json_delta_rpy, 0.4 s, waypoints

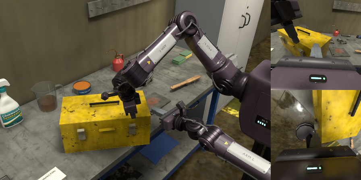R 404 -476 217, -27 -2 -96, -60 -78 19, 0. L 321 -425 223, -5 -99 -14, -100 5 0, 0. Camera 1019 107 904, -61 -57 -55, -68 73 0

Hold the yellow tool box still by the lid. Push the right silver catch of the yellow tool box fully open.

{"right": {"position": {"x": -7.3, "y": -9.1, "z": -33.6}, "rotation": {"roll": -0.2, "pitch": 0.4, "yaw": -0.4}, "grip": 0.01}, "left": {"position": {"x": -2.9, "y": -30.6, "z": -27.1}}}
